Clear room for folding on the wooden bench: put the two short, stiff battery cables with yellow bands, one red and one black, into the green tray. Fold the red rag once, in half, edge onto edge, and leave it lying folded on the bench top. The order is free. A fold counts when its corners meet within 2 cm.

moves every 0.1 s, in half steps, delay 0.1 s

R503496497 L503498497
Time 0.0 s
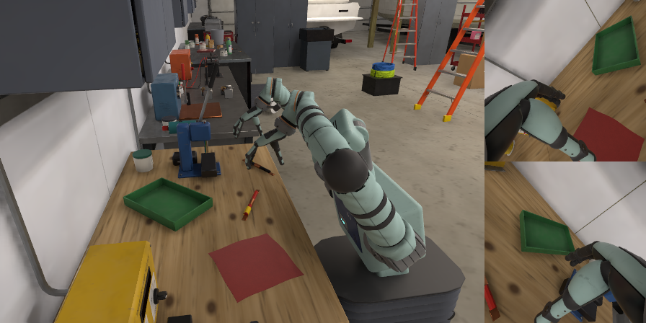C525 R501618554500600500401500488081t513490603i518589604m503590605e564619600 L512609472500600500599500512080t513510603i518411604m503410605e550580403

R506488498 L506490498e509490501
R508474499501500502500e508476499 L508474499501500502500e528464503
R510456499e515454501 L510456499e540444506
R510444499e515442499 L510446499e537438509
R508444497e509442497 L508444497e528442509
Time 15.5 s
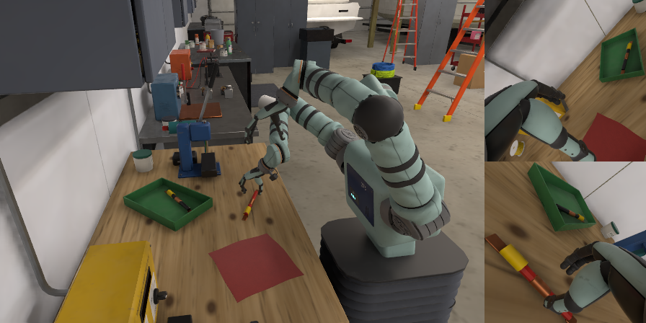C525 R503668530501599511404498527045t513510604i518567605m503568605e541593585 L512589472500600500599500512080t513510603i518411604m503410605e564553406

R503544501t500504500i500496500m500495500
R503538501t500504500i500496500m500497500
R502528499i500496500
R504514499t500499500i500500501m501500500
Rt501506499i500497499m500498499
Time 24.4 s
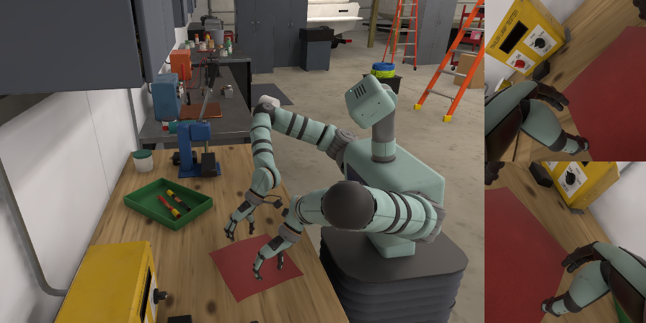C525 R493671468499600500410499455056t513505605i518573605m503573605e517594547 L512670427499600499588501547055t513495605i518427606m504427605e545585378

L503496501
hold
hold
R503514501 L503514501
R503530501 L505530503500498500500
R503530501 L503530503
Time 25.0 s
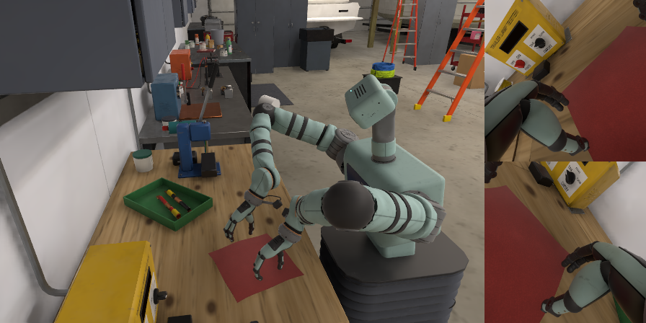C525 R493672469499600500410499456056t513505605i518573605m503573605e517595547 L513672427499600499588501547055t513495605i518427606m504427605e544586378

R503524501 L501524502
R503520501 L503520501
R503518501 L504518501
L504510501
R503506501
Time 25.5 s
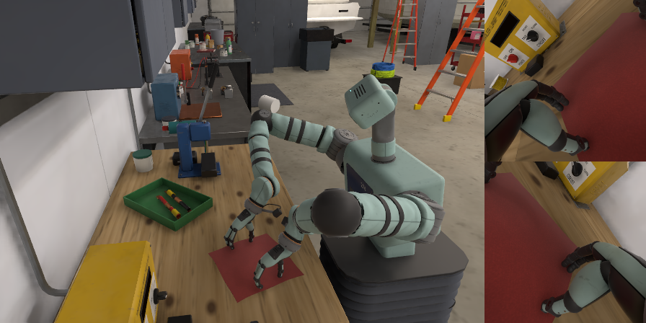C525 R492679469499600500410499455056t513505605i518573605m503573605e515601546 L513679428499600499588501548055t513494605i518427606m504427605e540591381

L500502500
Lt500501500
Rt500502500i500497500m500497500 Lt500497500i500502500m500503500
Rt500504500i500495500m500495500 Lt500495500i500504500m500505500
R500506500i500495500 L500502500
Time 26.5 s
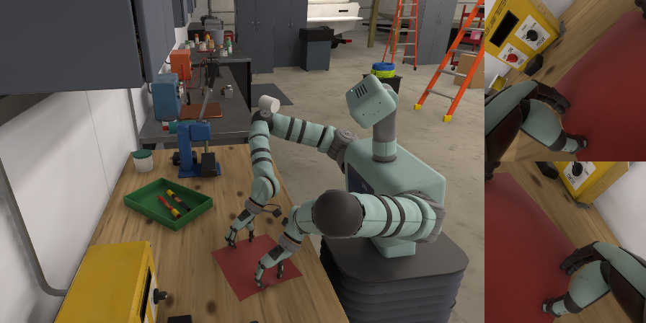C525 R492679468499600500410499456048t512506605i518565605m503566605e515601545 L513679428499600500588501548045t513491604i518433605m504434605e540591380

Ri500495500m500495500 Lt500495500i500505500m500505500
Rt500505500i500495500m500495500 Lt500495500i500505500m500505500
Rt500505500i500495500m500496500 Lt500495500i500506500m500505500
Rt500506500i500495500m500496500 Lt500495500i500506500m500505500
Ri500495500m500496500 Lt500495500i500506500m500505500
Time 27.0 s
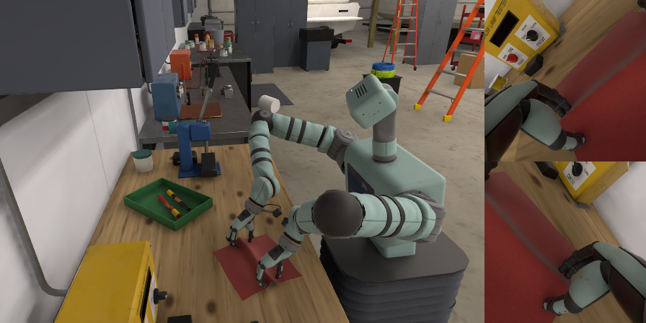C525 R492679468499600500410499456038t512508604i518558605m503559605e515601546 L513679428499600500588501548033t513487604i517441606m504442605e540591380

Rt500506500i500495500m500496500 Lt500495500i500506500m500505500
Rt500506500i500495500m500496500 Lt500495500i500506500m500505500
Rt500506500i500495500m500496500 Lt500495500i500506500m500505500
Rt500506500i500495500m500496500 Lt500495500i500506500m500505500
Rt500507500i500495500m500496500 Lt500494500i500506500m500505500
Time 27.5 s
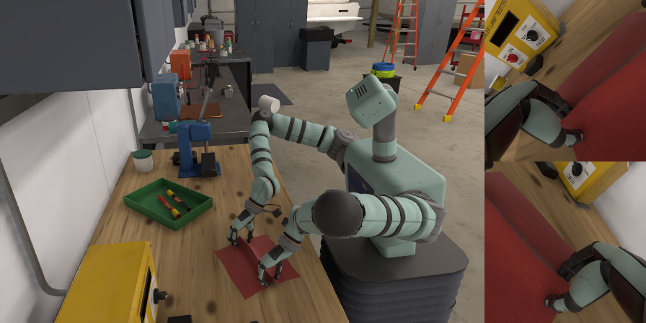C525 R492679468499600500410499456029t512512604i518552605m504553605e515601546 L513679428499600500588501548021t513483605i517449606m504449605e540591380

Ri500495500m500496500 Lt500494500i500506500m500505500
Rt500507500i500495500m500496500 Lt500494500i500506500m500505500
Rt500507500i500495500m500496500 Lt499494500i500507499m500505500
R500504500t500507500i500495500m500496500 L502502499t499494500i500507499m500505500
Rt500507500i500495500m500496500 L502500499t499494500i500506498m500505500
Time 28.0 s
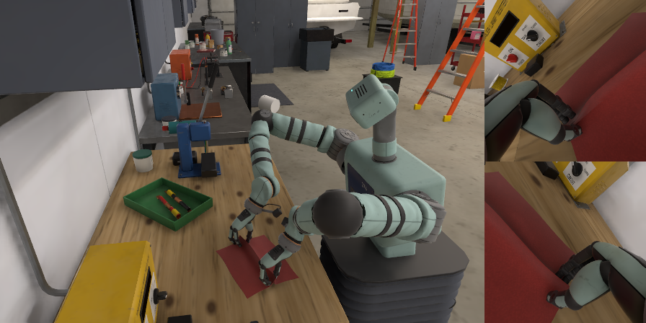C525 R492679468499600500410499456016t512517605i518545605m504548605e515601546 L513679428499600500588501548007t513476605i518457606m504456605e540591380

Rt500507500i500495499m500496500 Lt499494500m500505500
R503502501t500507500i500495499m500495500 L500500500t499493499
Rt500507500m500495500 L502500499t500490497i500504498m500503498
Rt500507500m500495500 L502500499t501479493i498511495m500506496
Rt500507500m500496500 Lt503470487i497516491m501509494
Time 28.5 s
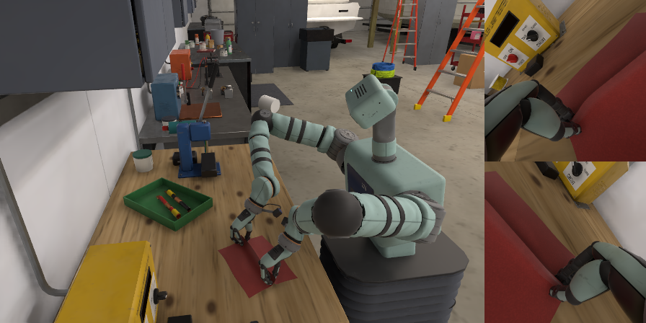C525 R492679468499600500410499456003t513525605i518539604m503541605e515601546 L513679428499600499588501548001t513474605i518462604m503459606e541591380

Rt501509498i499495498m500498499 Lt503469486i497517490m501510494
Rt502520493i498489495m501494497 Li496516491
Rt503529487i497483491m501491494 Lm502509495
Rt503531486i497482490m501490494
R501500502 L503496501
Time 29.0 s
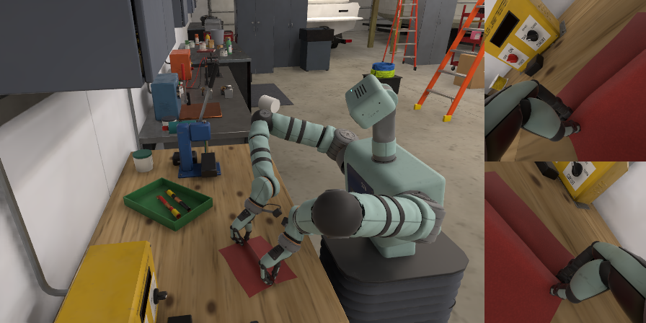C525 R492679468499600500410499456000t513527605i518538604m504540605e515601546 L513679428499600499588501548000t514472605i518461604m504460605e540591380

R503488501499498498500 L503484501502500499500
R503470501501498496500 L503468501503500497500
R503448501504500494500 L504448499504500492500
R503436501506500492500 L504436499505500490500
R503430501505500490500 L502430499505500490500
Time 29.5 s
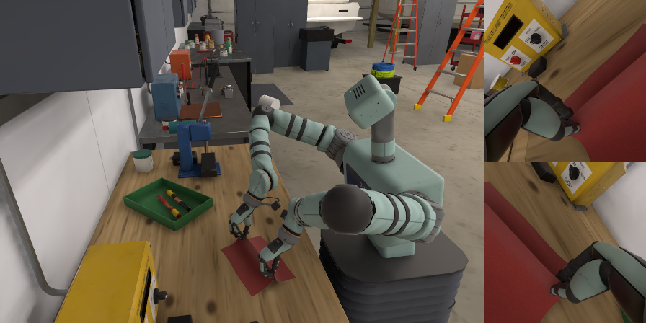C525 R492669469504600502411504455000t512527605i518538604m503540605e518593547 L513669428504600503588495548000t514473605i518461604m505460605e547584376

R497430499507500489500 L497432499505500490500
R483444493508500487500 L484446491506500487500
R468466486509500484500 L469466483509500484500
R458502481508500485500e487514460 L458500476509500484500
R452532478506500487500 L455532473506500487500
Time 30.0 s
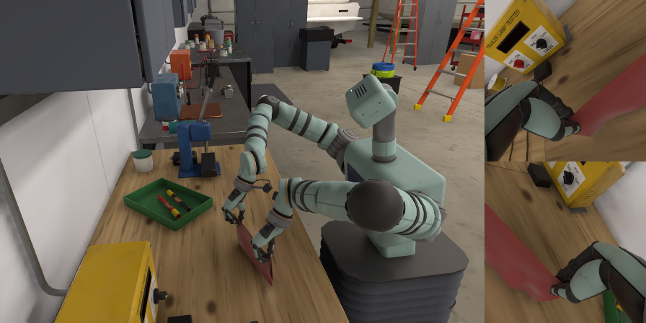C525 R488658467515598508412518456000t512527605i518538604m503540605e520587544 L508658425515598509586483547000t514473605i518461604m505460605e554581371

R452544478505500490500 L456544475505500490500
R456544481504500492500 L459544478504500492500
R463538485504500494500 L464540481504500492500
R470532487504500494500 L469534483504500494500
R471530489503500495500 L473530482503500495500
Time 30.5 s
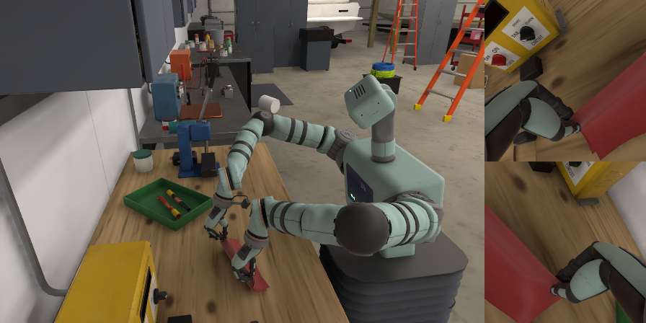C525 R476669461525596513415529457000t512527605i518538604m503540605e514598532 L497669419525596514584471546000t514472605i518461604m505460605e549590369

R471530489503500495500 L473530484503500495500
R471530489503500497500 L472530486503500495500
R473528490503500497500 L474526486503500495500
R484516497 L486514490
R496504501
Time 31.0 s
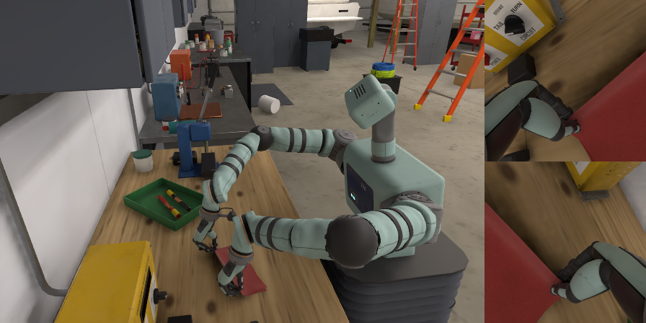C525 R468677457531594515416535457000t512528605i518539604m503540605e512609522 L489676415530594517582465545000t514472605i518461604m505460605e545598369

L504500501
hold
hold
L502500499
hold
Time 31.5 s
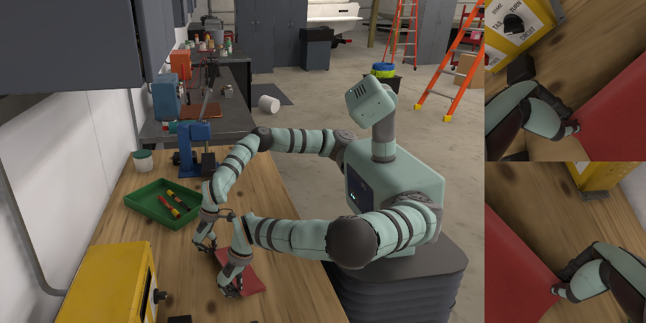C525 R468677457531594515416534457000t512528605i518539604m503540605e512609522 L489676415530594517582466545000t514472605i518461604m505460605e545598369

hold
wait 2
R499498504t503527488i497484491m501492495 L502498499t502472488i497516491m499508495
R497498503t502515494i500499498m501502498 Lt500485494i499502498m499498498
Rt500498499i500516502m500515500 L500500500t499502499i500484502m498483501
R499500503t500489500i500520502m498518501 L499500498t499511500i500477502m498480501
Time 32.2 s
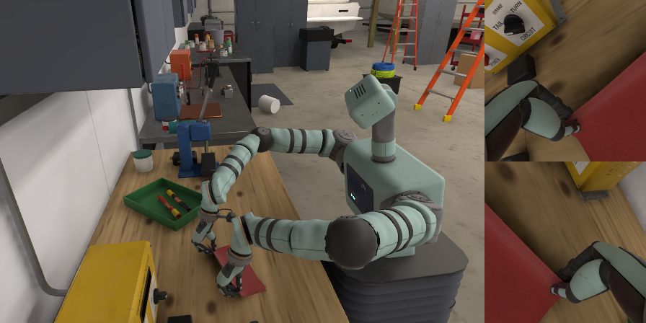C525 R468677457531594515416534457000t513528605i518539605m506541606e512609522 L489676415530594517582466545000t514472605i518460605m506460605e545598369

R499500503t499485501i499522500m498520500 L499500498t498515500i499481500m498484500
R498496501t500488501i499514500m499512500 L499496498t499512500i499487499m499489499
R490480508499500503500i500506499 L500482487497500503500i500495499
R480466517496500508500 L502466474496500508500t500501500m500497500
R477456525495500510500 L504454469495500510500
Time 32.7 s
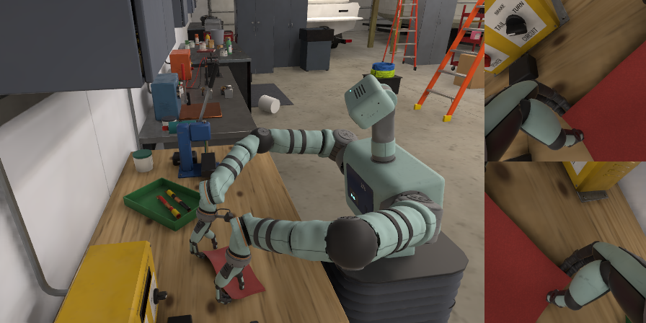C525 R466676457530594515416533457034t513516605i518563606m503563605e512609522 L488675413529594516583467545033t512484604i517438605m503438605e546598369

R479446530494500513500 L508446468493500511500
R484430539492500515500 L522432465492500513500
R489420548492500515500e513452557 L532420462491500516500
R494424546492500515500 L532424468492500513500
R498438537493500511500 L526440477493500511500
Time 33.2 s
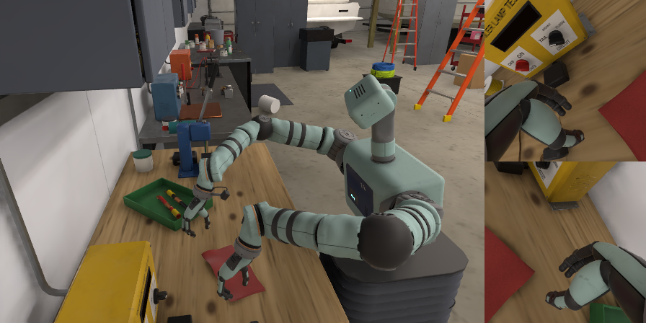C525 R460660466518598509413520456035t513515605i518563605m503563605e514600534 L491660403517598510586480547034t512484604i518437605m503437605e558590361

R499466522497500505500 L515466489
L505488496498500501500
L500498500
hold
hold
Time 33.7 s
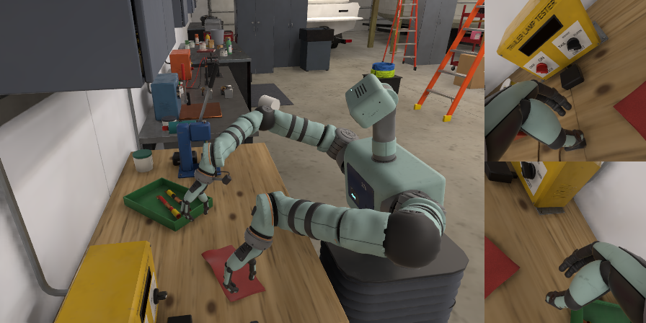C525 R459652471512599507412514455035t513515605i518563605m503563605e516595540 L494652399512599507587486547034t512484604i518437605m503437605e564588358

hold
hold
hold
hold
hold
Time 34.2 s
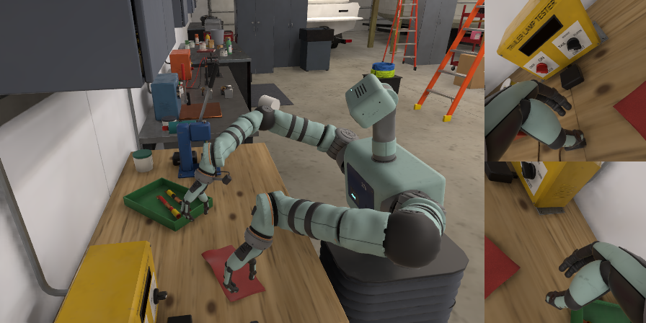C525 R459652471512599507412514455035t513515605i518563605m503563605e516595540 L494652399512599507587486547034t512484604i518437605m503437605e564588358

hold
hold
hold
hold
hold
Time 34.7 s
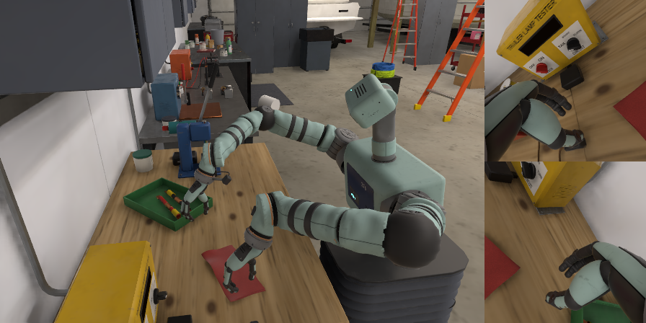C525 R459652471512599507412514455035t513515605i518563605m503563605e516595540 L494652399512599507587486547034t512484604i518437605m503437605e564588358

hold
hold
hold
hold
hold
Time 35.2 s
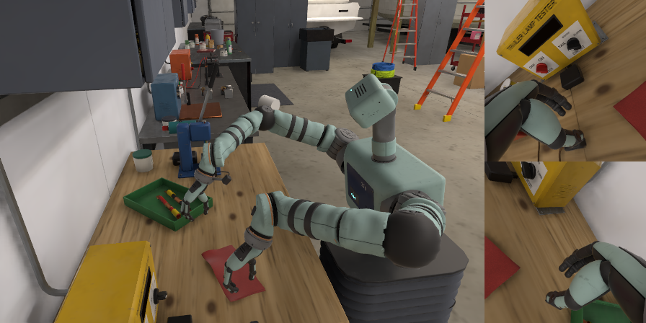C525 R459652471512599507412514455035t513515605i518563605m503563605e516595540 L494652399512599507587486547034t512484604i518437605m503437605e564588358

done
